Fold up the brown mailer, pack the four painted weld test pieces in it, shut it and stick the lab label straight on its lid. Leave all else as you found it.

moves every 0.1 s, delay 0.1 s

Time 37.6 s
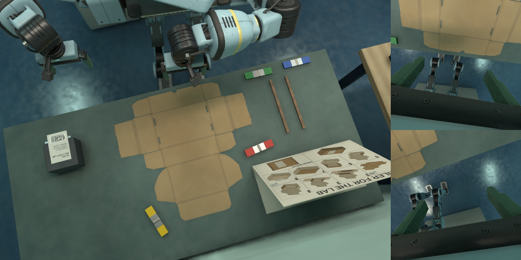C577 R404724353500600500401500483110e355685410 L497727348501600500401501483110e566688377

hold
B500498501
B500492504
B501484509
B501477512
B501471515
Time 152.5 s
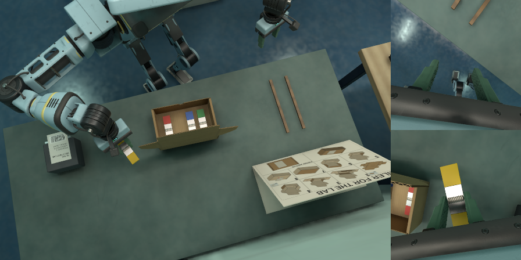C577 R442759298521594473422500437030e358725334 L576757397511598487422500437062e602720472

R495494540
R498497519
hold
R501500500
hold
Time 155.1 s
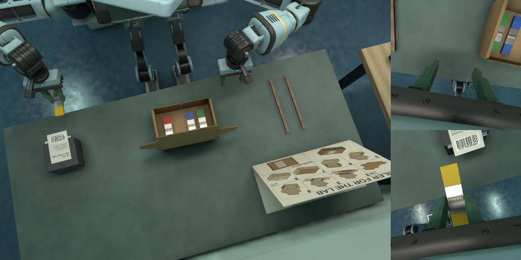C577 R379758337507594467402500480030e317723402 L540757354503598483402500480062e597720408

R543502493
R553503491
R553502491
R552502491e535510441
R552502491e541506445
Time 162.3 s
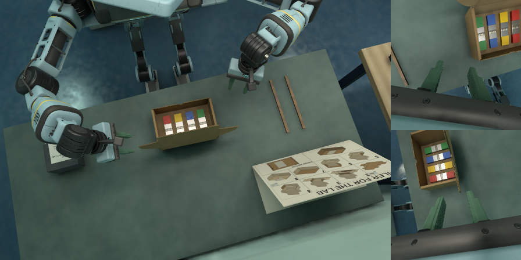C577 R452736293549587510520500402040e378721338 L544747342486596475405494529042e598720410

L504488483496519502500e499497495
L504490483496519502500
L503490482495518502500
L503491481496519503500
L503492481496519503500
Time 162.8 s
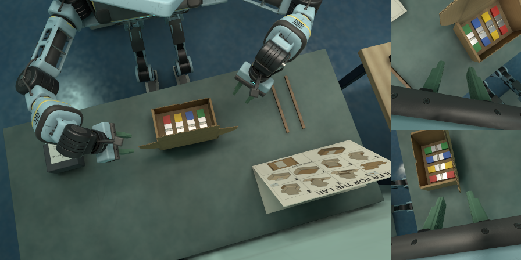C577 R452735293549587510520500402040e378721338 L545741333474593476419493558042e597720407

L502494481496518502500
L501494481495518502500
L501494481495519502500
L502495481496519502500
L502496481496518503500
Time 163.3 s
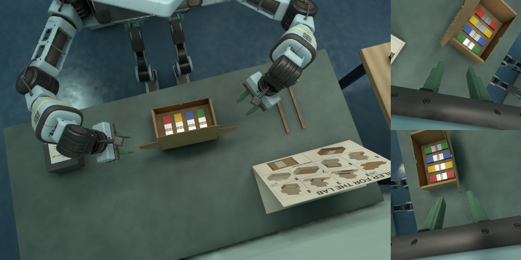C577 R452735293549587510520500402040e378721338 L546737322460590481448495585042e591721397

L502496480496518503500
L501496480495518502500e484494479
L501496482496517502500
L501497489497511501500
hold
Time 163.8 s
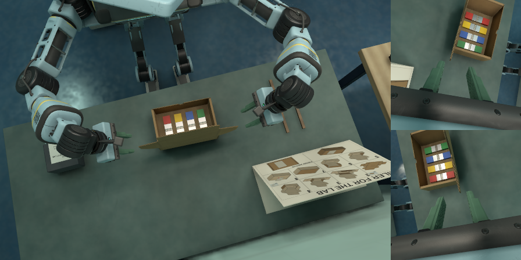C577 R452735293549587510520500402040e378721338 L547735312451587490478499598042e583719387

hold
hold
R509493494498500505487 L494511498501500500496
R519487488496500511474 L487523495501500500494
R526484489495501514500 L485528494
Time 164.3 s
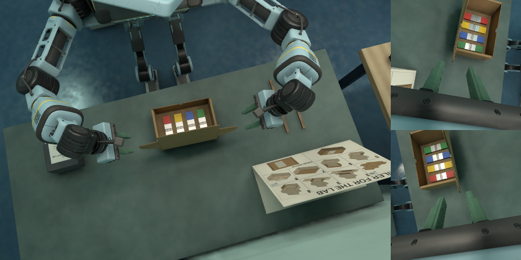C577 R453735292547588509520500402030e381720337 L546736312451587490479500598042e583720387

R527487492494501514484 L486527494501500500494
R527489496494501513500 L486524496
R528492500494501513500 L487521497500500501470
R528495505495500514500 L493512499
R530496508495500514500 L498504500
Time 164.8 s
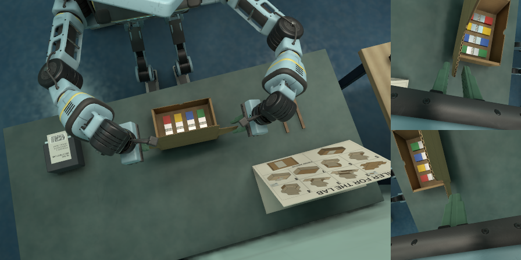C577 R467728288524597500520495402000e405706338 L539750309451587491480498598016e581727385

R529497510494501513500
R526498510494501512500
R515497512493500507500e511492505
R503497514491500501500e477496493
R495497514490501498500
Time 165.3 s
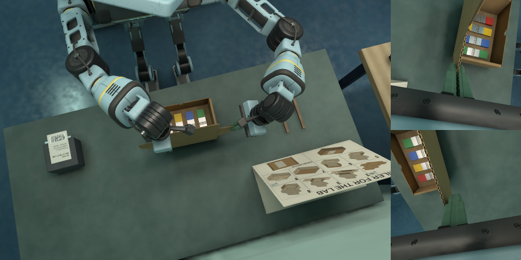C577 R481726294502599488521488403000e420700343 L538751309451586491480499598002e582728385

R494499517490500498500
R495503522488500497500
R494509524487500497500 L501500500501499500500
R494518522486500497500
R494528519484500497500
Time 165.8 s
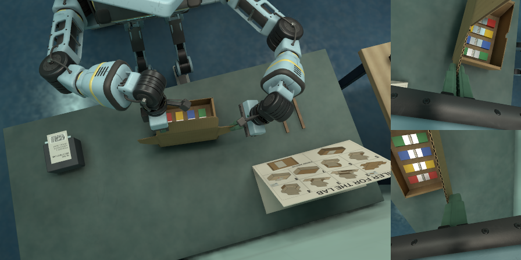C577 R479726303507594468519467408000e405701340 L538751309451586490481500598003e582728385

R496535512484500497500
R498538503484500498500
R500536494485501498500e489516496
R501532488485501497500e492514497
R502524485487500497500
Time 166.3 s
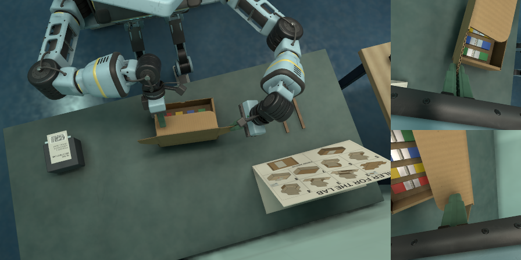C577 R478742309512580441516440422000e395709337 L538751309451586490480499598002e582728385

R502519486490500498500
R502514489493500499500
R500507493498500499500
R494496500507498497500
R487487505515497495500
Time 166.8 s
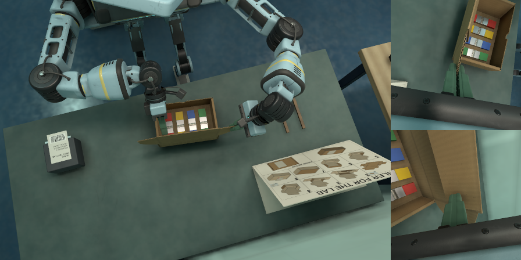C577 R479748304516568428514426434000e393713337 L538751309451586491479499598002e582728385

R482483505518496495500
R481483502518496494500
R481484497518496494500
R481486494518496494511
R481488492518496494500
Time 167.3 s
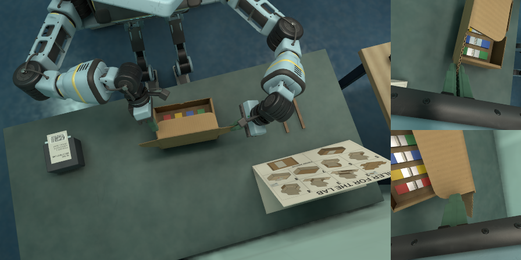C577 R470740306528583452512448416000e380713338 L538751309450586491479499598002e582728385

R480490490518495494524
R481494488518495494500
R483500485518496494512
R486506483517496494500
R488510483517496494504e505507497
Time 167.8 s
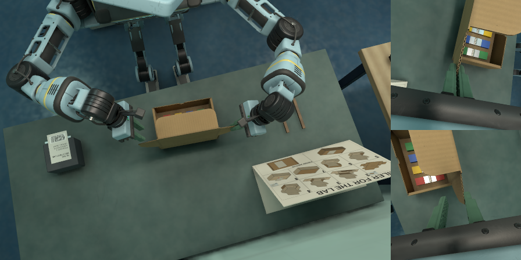C577 R460737299542590488516479403036e374718339 L538751309450586491479499598002e582728385

R490512483517496494500 Le500498500
R493513485515496495496
R502519493509498497500
R510524500503500500494
R514524503
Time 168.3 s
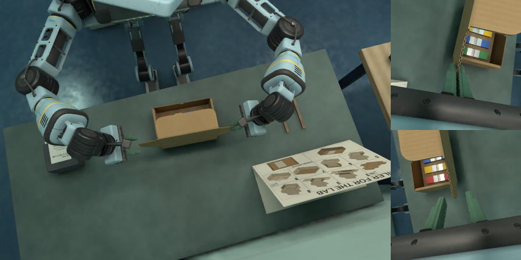C577 R457744292549586512521501402036e378722338 L538751309450586491479499598002e582727385

R512520503
R506512502
hold
hold
R499500500500500500470
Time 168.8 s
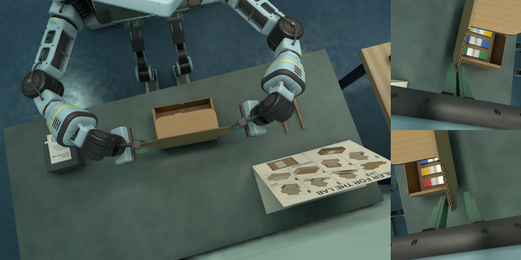C577 R461752293548587512521502402030e380726337 L538751309450586491479499598002e582727385

hold
hold
hold
hold
hold
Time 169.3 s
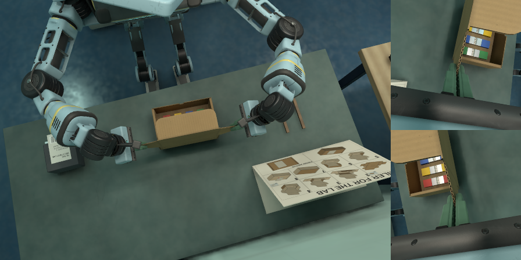C577 R461752294548587512521502402002e380726337 L538751309450586491479498598002e582727385

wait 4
R500500502500509500500 L498500503500492499500
R499500506500517500500 L497500506500484499500
R499500508499520500500 L496500509500481499500
R500500508500520500500 L496500508500481500500e514498517
R501500507500520500500 L495500507501481500500
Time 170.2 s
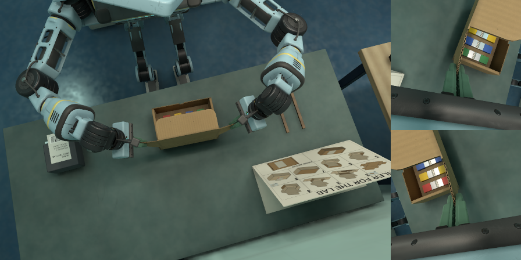C577 R461752296550587500499501400002e373727339 L537751312455587479457499590002e588728392

R501500507500520500500 L495500507501481500500
R502500507500520500500 L494500507501481500500
R502500507500521501500e495491502 L494500507501481500500
R503500506500521501500 L493500506501481500500
R503500506500520501500 L493500506501482500500
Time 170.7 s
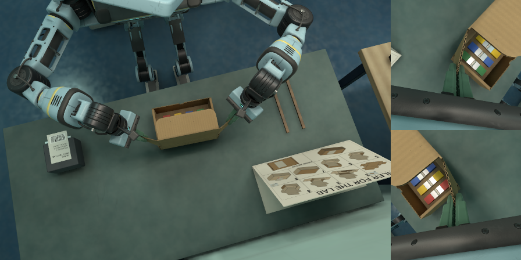C577 R462752301546587482463501407002e368724341 L535751315465587465428499569002e592727398

R504501506500520501500 L493500505501482500500
R505501505500521501500 L492500505501481500500
R505501505500521501500 L492500505501481500500
R505501505500520501500 L492501504501482500500e497492496
R505501504500520501500 L492501503501482500500
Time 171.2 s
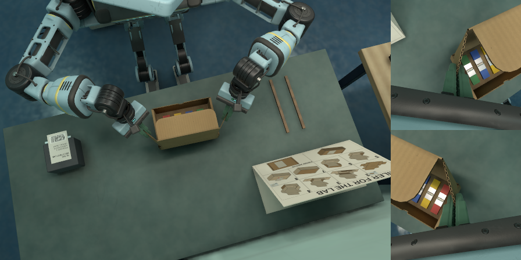C577 R464751304537587467432501426002e371721340 L531751317481587455408500539002e591724397

R506501504500520501500 L492501502501481500500
R506501503500521501500 L491501502501481500500
R507501503500521501500e519490496 L491501501501481500500
R507501502500521501500 L491501501501481500500
R507501502500520500500 L491501500501481500500
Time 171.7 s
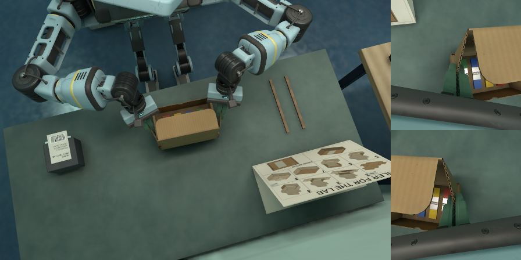C577 R468751307522587456411500455002e381717338 L527750318498587451400500504002e586721391

R507501501500520500500 L491502499501481501500
R506502502499519500500 L492502500500482500500
R502505505493513499500 L494505505494489499500
R498508509486505497500 L496509510487496498500
R496510511483501497500 L497511513484499497500
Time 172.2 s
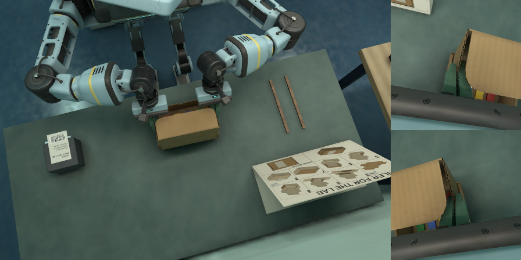C577 R471752310510583445402500482002e388716337 L523751320514583445403500476002e582721387

R496511511483501497500e496503500 L497512513484500497500e509509509
R496512510483501497500 L498513512484500497500e506509507
R496513509484501497500 L498514511485500497500
R496514508484501497500 L498515510485500497500
R497515507484501497500 L498515509485500498516
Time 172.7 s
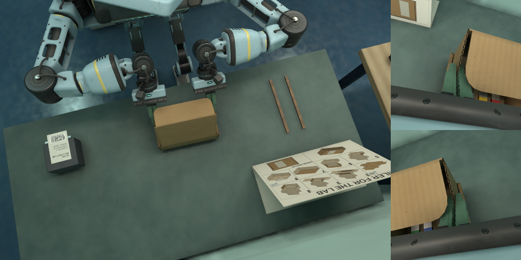C577 R469757316515563423402501482002e387718336 L522756326519562424403499476003e585725389

R498511504491501498500 L499511505491500499500
R499505500498501500500 L500505501
R499503498
L500502501502501501500
L500507506504502500500
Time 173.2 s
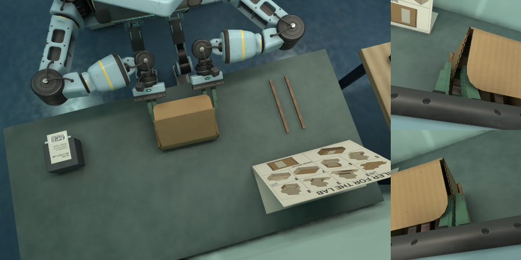C577 R469760318517549415402502482002e389722336 L521760329520550416403498476019e586731390

L499513511506503500500
L498515514507502500500
L500513514508501501500e504499504
L512501509511500502500e512488514
L525486504515500503494
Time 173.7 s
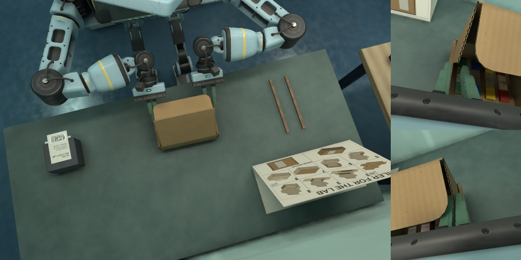C577 R469760318517549415402502482002e389722336 L521766335516560422402500480019e589730394

L527475499518500503500
L520470494518500504495
L509466489518500504500
L502465486518500504495
L496466483518500504500
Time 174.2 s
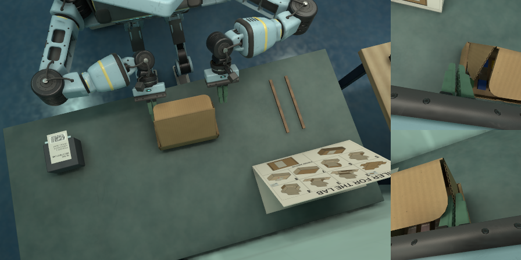C577 R469760318517549415402502482002e389722336 L531751333512582445402500479000e591718397

L492469481517500503500e477476475
L483478475513500503500
L476490471509500502500
L472511476505500501500
L473525484
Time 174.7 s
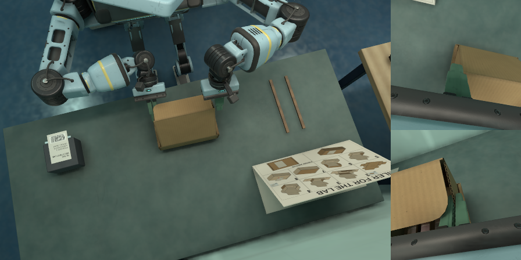C577 R469760318517549415402502482002e389722336 L525739322507594466402500479000e579711385

L483522492
hold
hold
L499502500
R499503498501501500516
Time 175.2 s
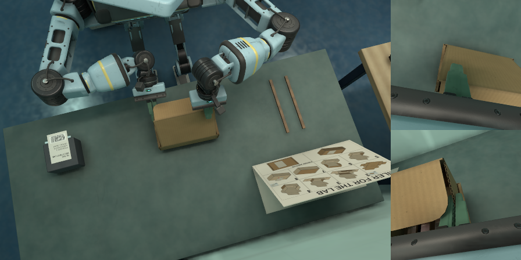C577 R469760319517549415402502482002e389722336 L517746318507594466402500479000e574713380

hold
R499503500501500501500
R498507507503498502500e497498500
R496512513506496503500
R496515515507497503500
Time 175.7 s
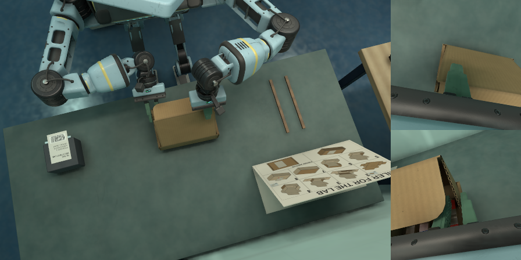C577 R468762319517551416402501481018e388722336 L517747318507594467402500479000e574713380

R494514513508499503500
R486502507512500503500
R477488500516501504492
R476478498518500504500e467480508
R481473499519500504489e475477508
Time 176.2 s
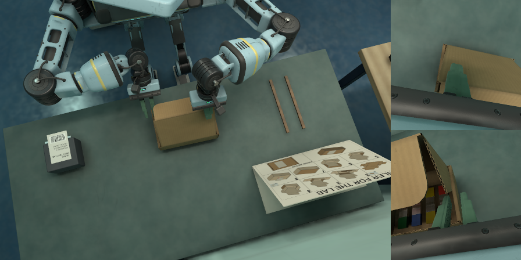C577 R460763324515570430402499479011e378720338 L517747318507594466402500479000e574713380

R491469502519500504500e489478506 Le499499500
R501467505519500504495e503478503
R510468508519500504500
R519471510517500504500
R533488513510500503500
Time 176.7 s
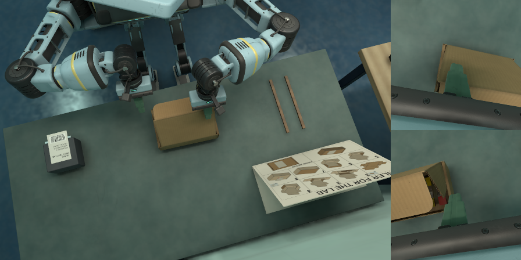C577 R460747326509590458402500479000e381709339 L517746318507594467402500479000e574713380

R541505514503500501500 L500501502
R528522514 L499506511
R509533512 L497512520500499500500
R498537510e498518496 L494517523
R497535506e497515497 L494519521
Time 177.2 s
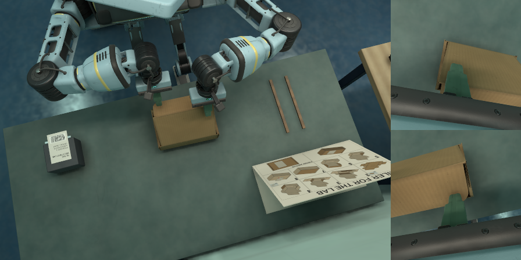C577 R472755333507593464402499479000e393713337 L516750323507594466402500479000e576715382

R499531502 L496519517
R500527500 L498520513
R500519500 L498516510
R499517501 L498515508
R499514502 L498513507
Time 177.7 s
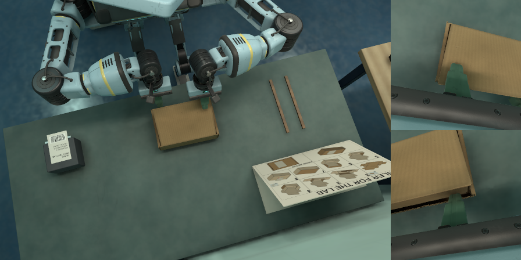C577 R472769334508593464402500479000e392720336 L514759331507594466402500478000e579719383

R498512504 L499512505
R493502509 L500508503
R485492512 L500506502
R472486507 L500509502
R460485499e458490508 L499513503
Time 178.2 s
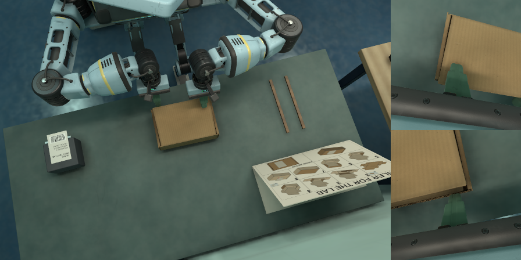C577 R467770338508593463402500479000e386720336 L514763333507594466402500479000e579722383

R452483492 L499516504
R453482489 L499517503
R470489492 L499519503
L500515501
R500500500 L501512500
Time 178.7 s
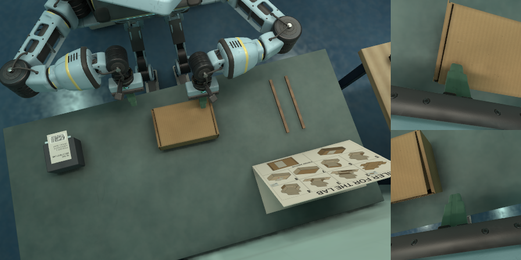C577 R447762335508593463402500479000e367717342 L513772334508594466402500479000e580726384

L502504500
L505485502
L511468505
L524470511
L533484516
